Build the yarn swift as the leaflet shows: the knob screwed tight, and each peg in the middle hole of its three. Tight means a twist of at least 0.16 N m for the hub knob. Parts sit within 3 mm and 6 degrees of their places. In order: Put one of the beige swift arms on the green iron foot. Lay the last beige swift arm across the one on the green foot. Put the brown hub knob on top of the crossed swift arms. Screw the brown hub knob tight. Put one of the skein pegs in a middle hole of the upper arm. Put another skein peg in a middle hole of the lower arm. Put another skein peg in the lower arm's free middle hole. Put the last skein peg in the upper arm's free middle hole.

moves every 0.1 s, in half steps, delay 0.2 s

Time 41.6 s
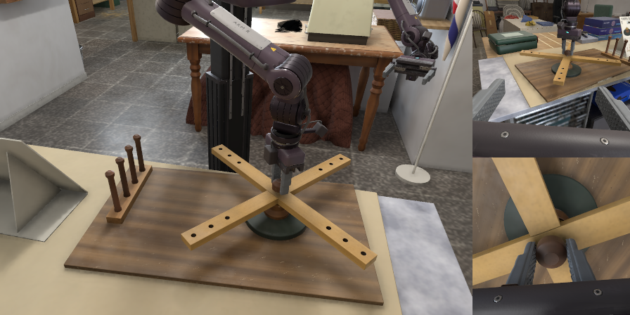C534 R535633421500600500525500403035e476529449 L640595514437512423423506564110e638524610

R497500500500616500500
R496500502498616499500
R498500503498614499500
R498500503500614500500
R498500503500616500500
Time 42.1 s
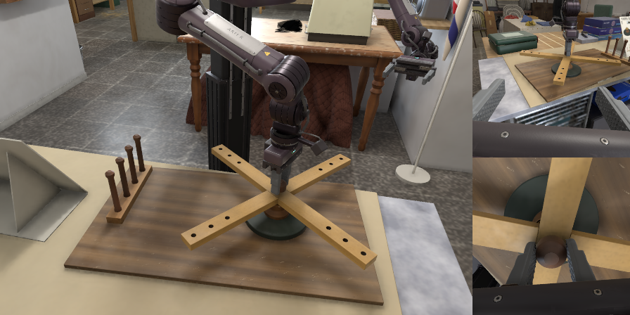C534 R535633421500600500426500433035e474535452 L640595514437512423423506564110e638524610

R498500503500616500500
R499500504500616500500
R499500504500614500500
R499500504500614500500
R501500506500616500500
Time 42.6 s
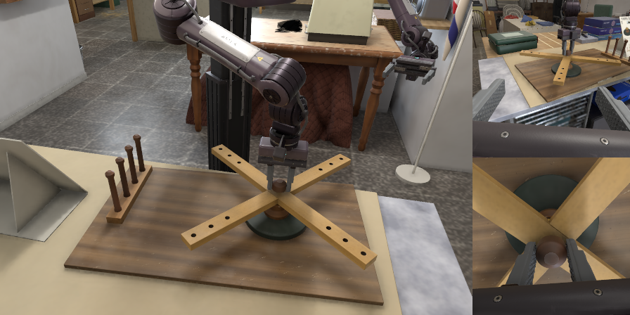C534 R535633421500600500407500537035e473541455 L640595514437512423423506564110e638524610

R502500504501616498500
R502500504501614498500
R502500504501614498500
R503500502500616500500
R503500502500616500500
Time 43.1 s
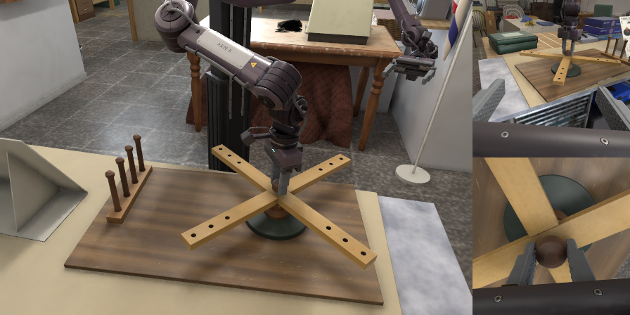C534 R535634421500600500491500600035e473547459 L640595514437512423423506564110e638524610

R502500501500616497500
R502500501500616497500
R503500500498616499500
R503500500500612500514
R501500498500574500511
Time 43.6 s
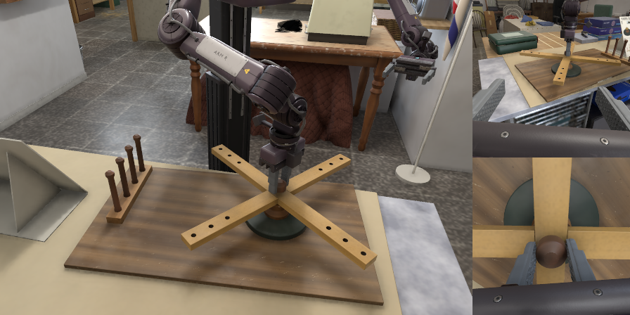C534 R535634422499600500586500552035e475552463 L640595514437512423423506564110e638524610

R500500500498528499500
hold
hold
hold
R499498502500496500500
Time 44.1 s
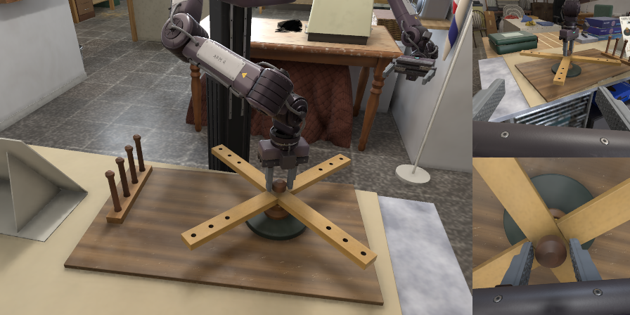C534 R535634421500600500598500520046e475554465 L640595514437512423423506564110e638524610

R497498500500460500500
R497498500500414500500
R497498500500390500500
R497498500501386498500
R497498500501384498500
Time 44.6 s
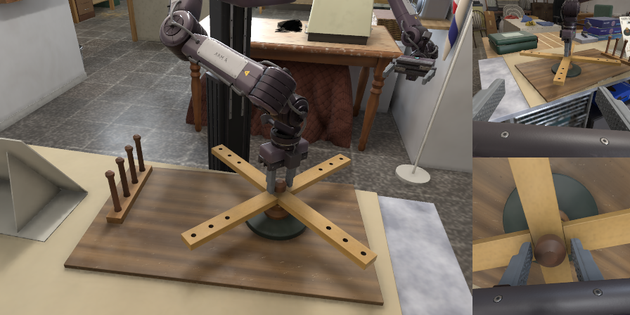C534 R535634421499600500573501568046e475551462 L640595514437512423423506564110e638524610

R497498500500384500500
R499498502500386500500
R497498500500386500500
R496498502500384500500
R497498500500384500500
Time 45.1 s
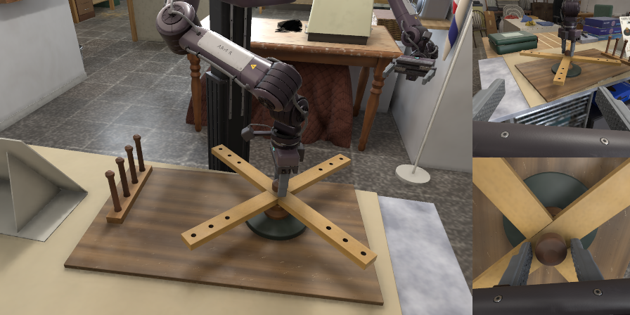C534 R535634421499600500471500596046e474546458 L640595514437512423423506564110e638524610

R497498500500386500500
R497498500501384498500
R497498500501384498500
R497498500498386499500
R496500502500386500500
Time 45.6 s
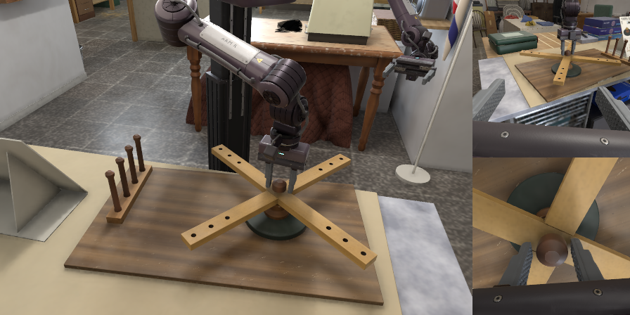C534 R535634421500600500401500516046e474540454 L640595514437512423423506564110e638524610

R497500500500384500500
R499498502500384500500
R499498502500386500500
R497498500501386498500
R497498500501384498500
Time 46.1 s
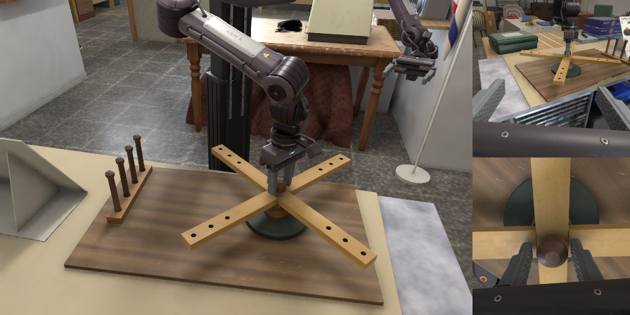C534 R535634421499600500441499419046e475535451 L640595514437512423423506564110e638524610

R497498500500384500500
R499498502500388500500
R499498502500426500500
R496498502500472500500
R496500502
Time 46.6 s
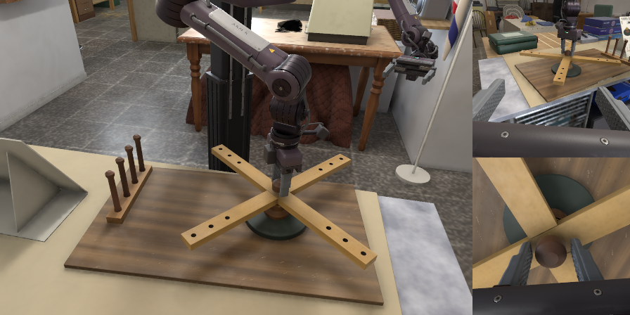C534 R535634421499600500535500406046e476529449 L640595514437512423423506564110e638524610

hold
hold
hold
R499498502500500500480
hold
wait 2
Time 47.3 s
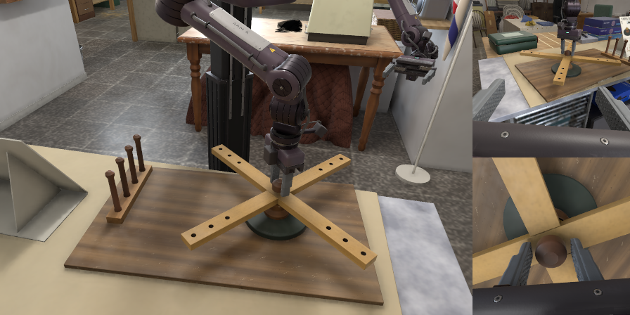C534 R535634421499600500537500407046e476529449 L640595514437512423423506564110e638524610

hold
hold
R497500500500518500500
R497500500498564499500
R497500500498602499500
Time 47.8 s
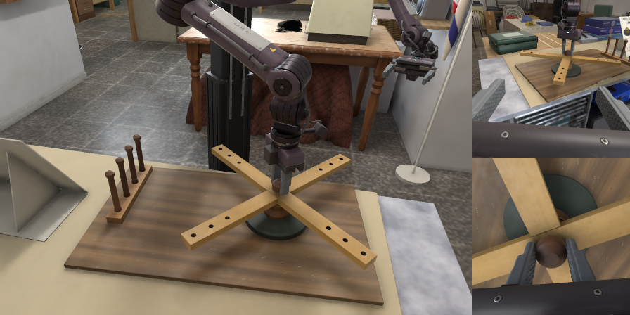C534 R535634421499600500536500407035e476529449 L640595514437512423423506564110e638524610

R497500500500614500500
R496500502500614500500
R496500502498614499500
R498500503500616500500
R498500503500616500500
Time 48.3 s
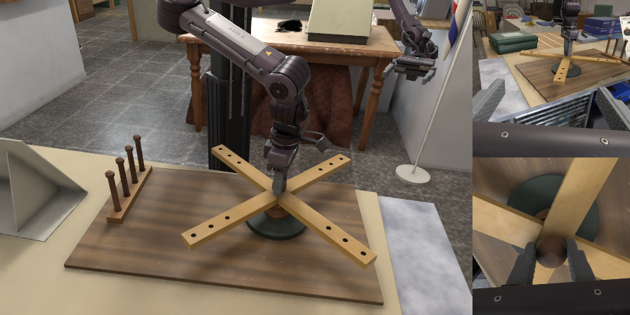C534 R535634421500600500443500418035e474535452 L640595514437512423423506564110e638524610

R498500503500614500500
R499500504500616500500
R499500504500616500500
R499500504500614500500
R499500504500614500500
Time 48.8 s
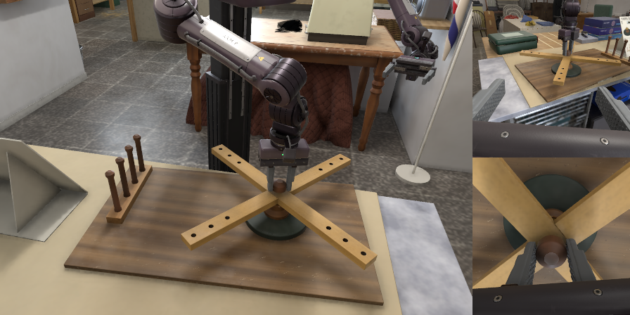C534 R535634421500600500401500515035e473541455 L640595514437512423423506564110e638524610

R501500506500616500500
R502500504500616500500
R502500504501614498500
R502500504500616497500
R503500502500616500500e508514509
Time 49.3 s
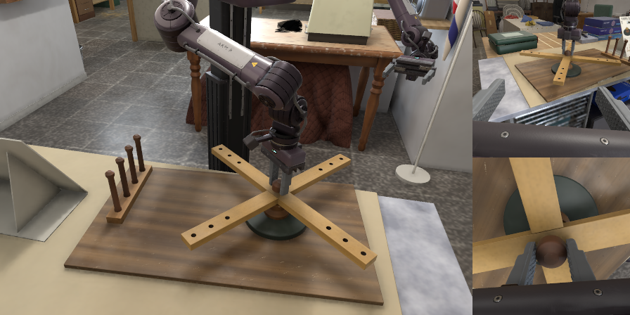C534 R535634421499600500470500595035e473547459 L640595514437512423423506564110e638524610

R503500502500614500500
R502500501498616499500
R502500501498616499500
R503500500498616499500
R501500498500598500515
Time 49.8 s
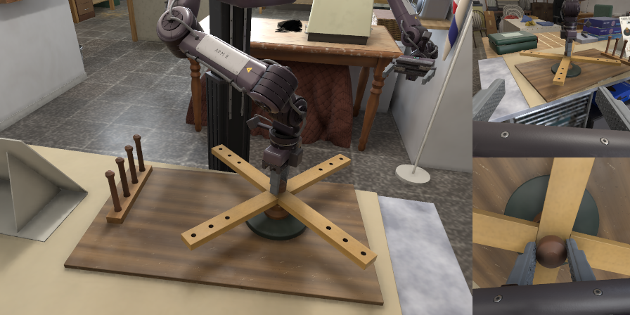C534 R535634422500600500572500569035e474552462 L640595514437512423423506564110e638524610

R500500500500552500511
hold
hold
hold
hold
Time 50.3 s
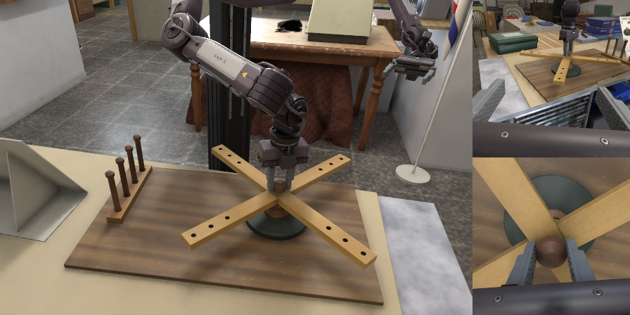C534 R535634422500600500598500520038e475554464 L640595514437512423423506564110e638524610

R497498500498480499500
R497498500498436499500
R497496500500400500500
R497498500500386500500
R497500500500386500500
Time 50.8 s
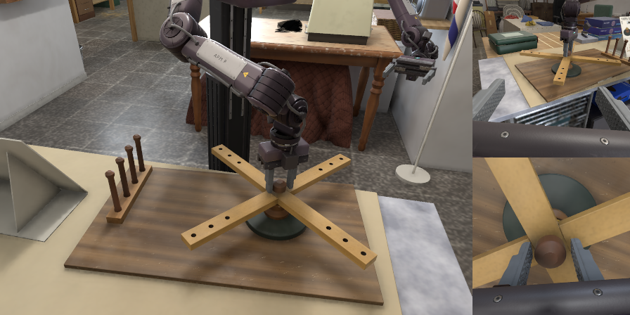C534 R535634421500600500586500551046e474552462 L640595514437512423423506564110e638524610

R497498500500386500500
R500496500500384500500
R497498500500384500500
R496500502500384500500
R497498500500384500500
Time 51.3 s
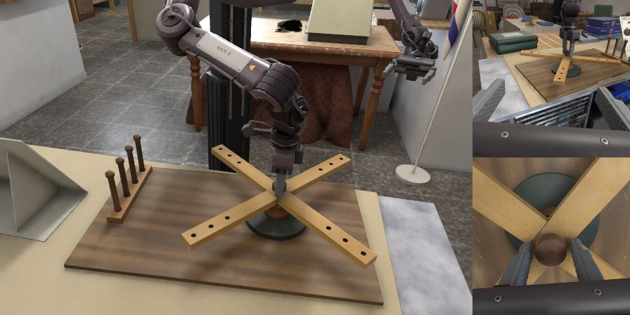C534 R535634421500600500493500600046e473546458 L640595514437512423423506564110e638524610

R497498500500386500500
R496498502500386500500
R497498500500384500500
R498498499500384500500
R497500500500386500500
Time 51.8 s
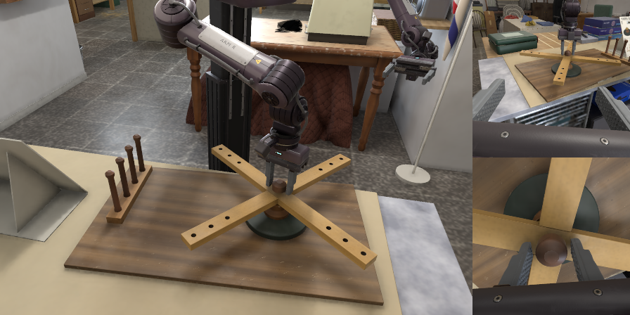C534 R535634421500600500407500538046e473541454 L640595514437512423423506564110e638524610

R498500503500386500500
R496498502500384500500
R497498500501384498500
R499498502501386498500
R499498502500386500500
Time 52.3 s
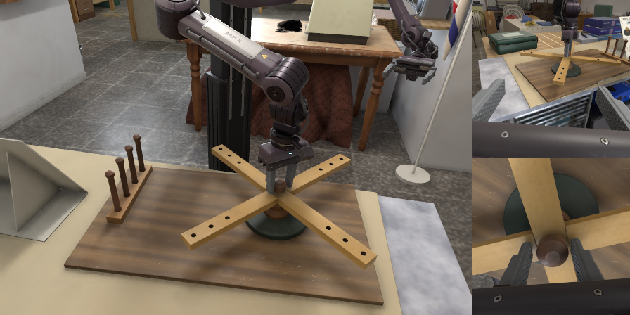C534 R535634421500600500425500434046e474535451 L640595514437512423423506564110e638524610

R497498500500384500500
R497498500500384500500
R497498500500404500500
R497498500500450500500
R499500502500486500500
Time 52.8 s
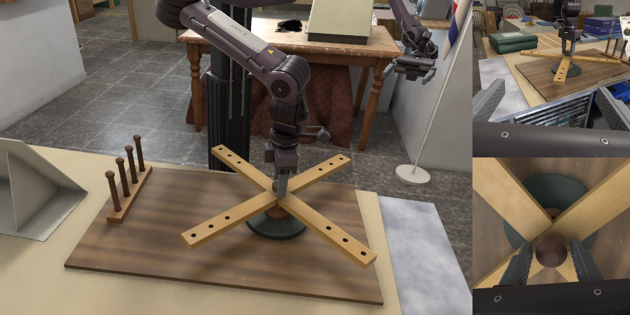C534 R535634421500600500524500403046e476529449 L640595514437512423423506564110e638524610

hold
hold
hold
hold
R494498501
hold
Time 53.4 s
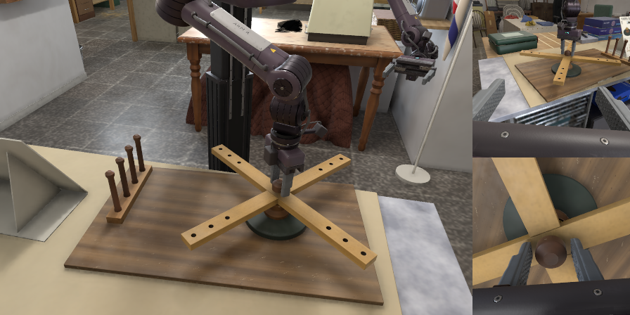C534 R535634421499600500537500407046e476529449 L640595514437512423423506564110e638524610

hold
hold
R499498502501500498480
hold
hold
hold
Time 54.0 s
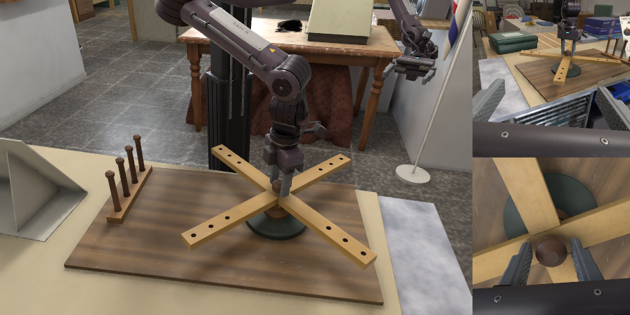C534 R535634421500600500537500407046e476529449 L640595514437512423423506564110e638524610

hold
hold
R497500500500518500500
R497500500500564500500
R496500502500600500500
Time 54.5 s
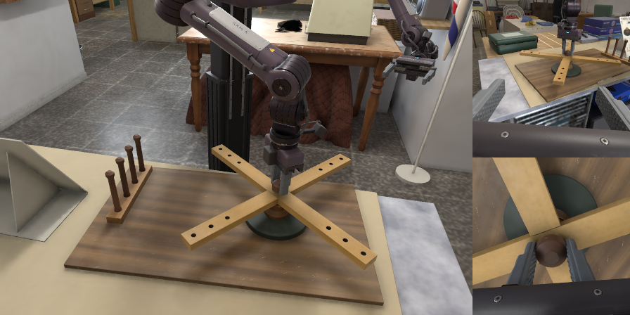C534 R535634421500600500535500407034e476529449 L640595514437512423423506564110e638524610

R496500502500614500500
R496500502500616500500
R496500502500614500500
R496500502500616500500
R498500503500616500500
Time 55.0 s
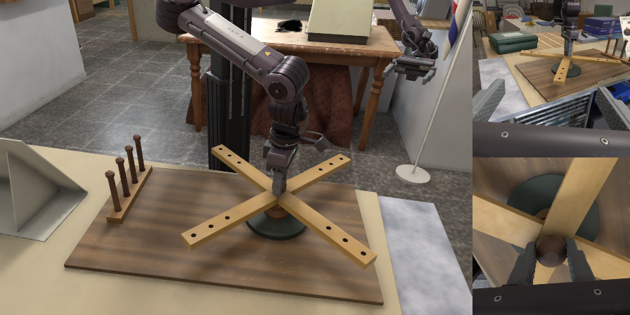C534 R535634421500600500443500418034e474535451 L640595514437512423423506564110e638524610

R498500503500614500500
R498500503500614500500
R498500503500616500500
R498500503500616500500
R498500503500614500500
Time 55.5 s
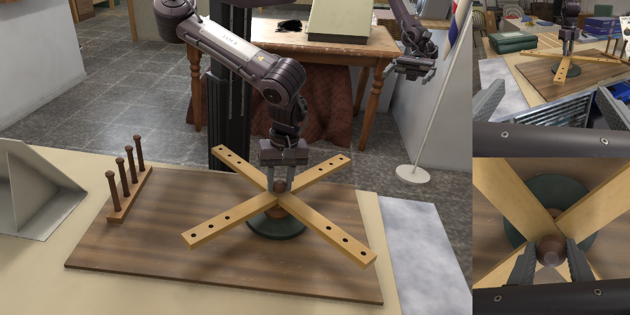C534 R535634421500600500401500515034e473541455 L640595514437512423423506564110e638524610

R498500503500614500500
R498500503500616500500
R498500503500616500500
R499500502501616498500
R499500502501616498500
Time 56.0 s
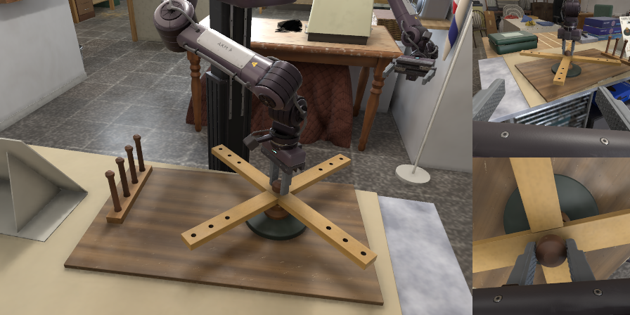C534 R535634421500600500469500595034e473547458 L640595514437512423423506564110e638524610

R499500502500616500500
R499500502500616500500
R499500502500614500500
R499500502500614500500
R499500502500598500514
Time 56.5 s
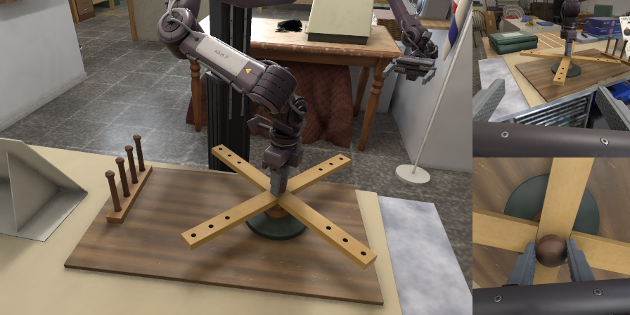C534 R535634421500600500572500569034e474552463 L640595514437512423423506564110e638524610

R497500500500552500512
hold
hold
hold
hold
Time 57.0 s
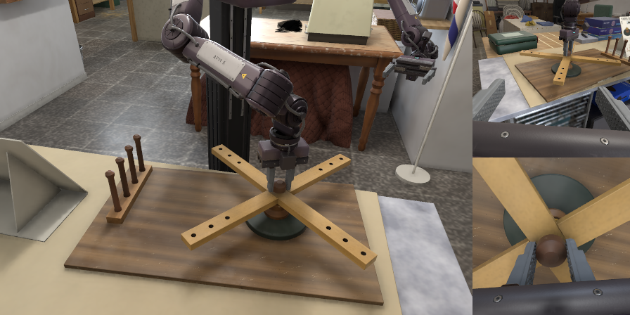C534 R535634421500600500598500520042e475554465 L640595514437512423423506564110e638524610

R499498502498482499500
R499498502498436499500
R497498500500398500500
R497498500500386500500
R496500502500386500500
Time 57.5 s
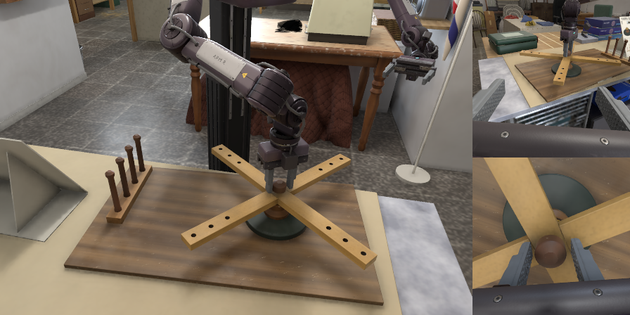C534 R535634421500600500586500551046e474552463 L640595514437512423423506564110e638524610

R497498500500386500500
R499498502500384500500
R497498500500384500500
R497498500500386500500
R497498500500384500500
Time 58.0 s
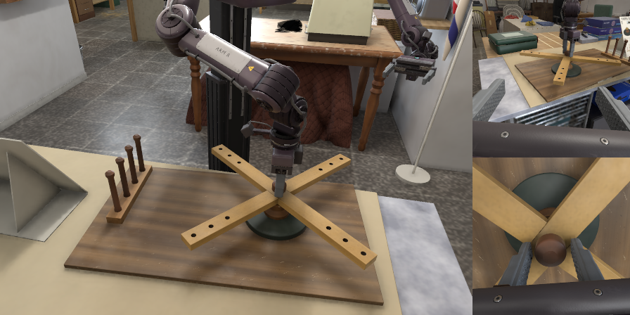C534 R535634421500600500493500600046e473547459 L640595514437512423423506564110e638524610

R497498500500384500500
R497498500500386500500
R499498502500386500500
R499498502500384500500
R496498502500384500500
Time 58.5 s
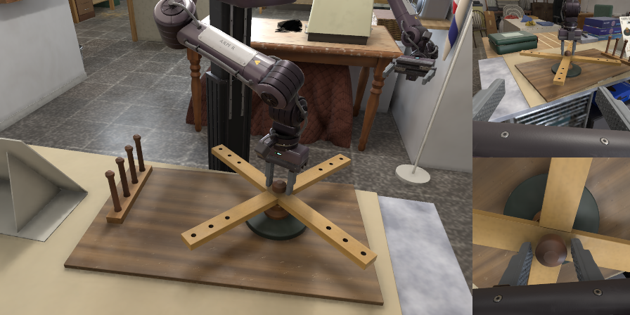C534 R535634421500600500408500538046e473541455 L640595514437512423423506564110e638524610

R497500500501384498500e509472484
R497500500501384498500
R497498500500384500500
R497498500500386500500
R499498502500386500500
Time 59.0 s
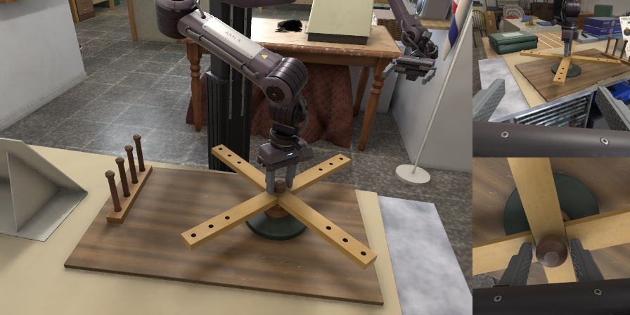C534 R535634421500600500425500433046e474534451 L640595514437512423423506564110e638524610

R498498503500384500500
R499498502500384500500
R497498500500404500500
R497498500501450498500
R497498500501486498500
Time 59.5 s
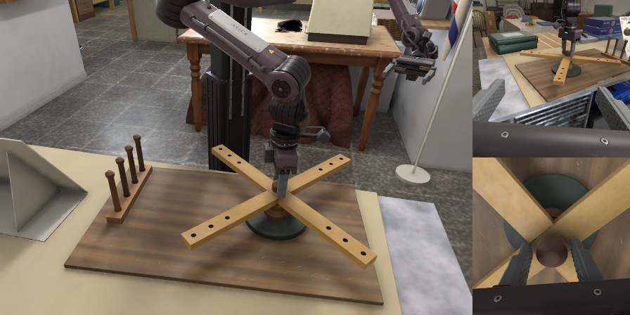C534 R535634421499600500525500403046e476529449 L640595514437512423423506564110e638524610

hold
hold
R496500502500500500480
hold
hold
hold
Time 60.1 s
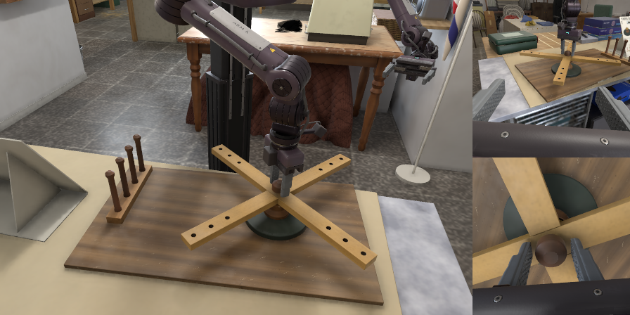C534 R535634421500600500538500407046e476528448 L640595514437512423423506564110e638524610

hold
hold
R499498502500520500500
R499498502500564500500
R499498502498600499500
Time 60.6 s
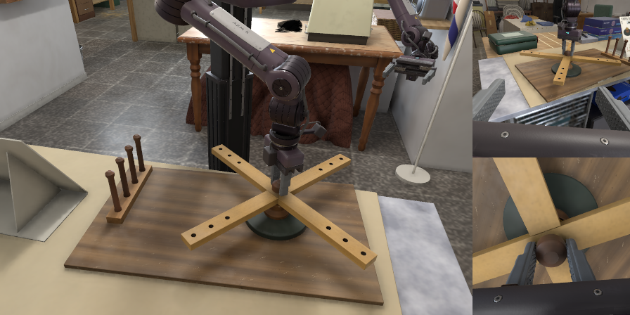C534 R535634421500600500532500405035e476529449 L640595514437512423423506564110e638524610

R499498502498614499500
R499498502500616500500
R499498502500616500500
R499498502500614500500
R499498502500614500500
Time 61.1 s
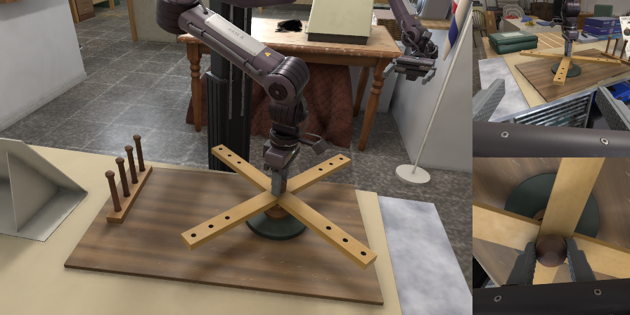C534 R535634421500600500434500425035e474535451 L640595514437512423423506564110e638524610

R498498503500616500500
R498500503500616500500
R498500503500616500500
R498500503500616500500
R498500503500614500500
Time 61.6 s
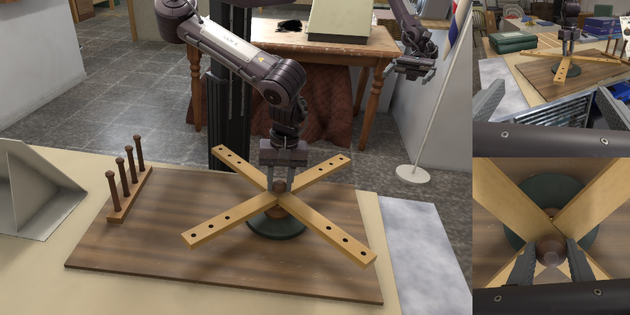C534 R535634421500600500403500526035e473541455 L640595514437512423423506564110e638524610

R498500503500616500500
R498500503500616500500
R498500503500616500500
R498500503500614500500
R498500503500614500500
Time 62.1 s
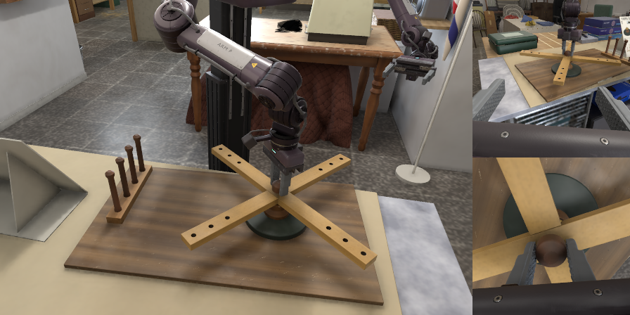C534 R535634421500600500481500598035e473546458 L640595514437512423423506564110e638524610

R498500503500616500500
R498500503501616498500
R498500503500614500500
R498500503500614500500
R498500503500598500514
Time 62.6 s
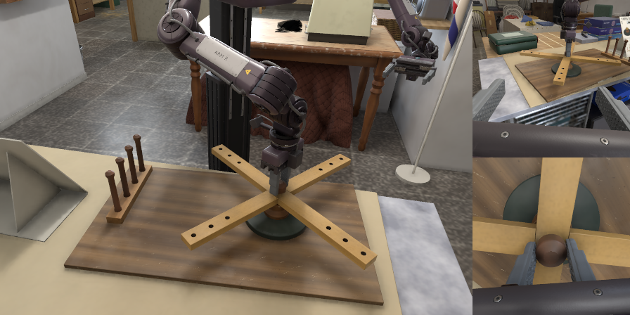C534 R535634421499600500579501561035e474552463 L640595514437512423423506564110e638524610

R498500503500552500511
hold
hold
hold
R497498500
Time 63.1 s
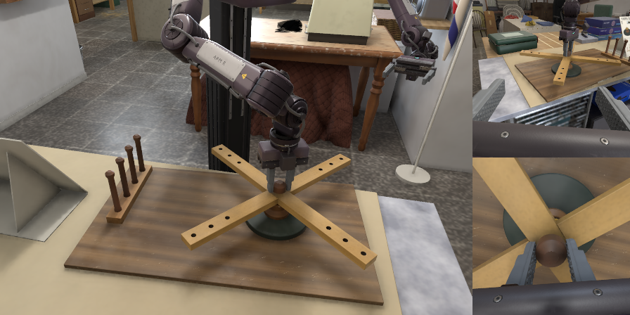C534 R535635421500600500598500520046e475554465 L640595514437512423423506564110e638524610

R498498499500482500500
R498498499500436500500
R497498500498398499500
R497498500501386498500
R497498500501386498500
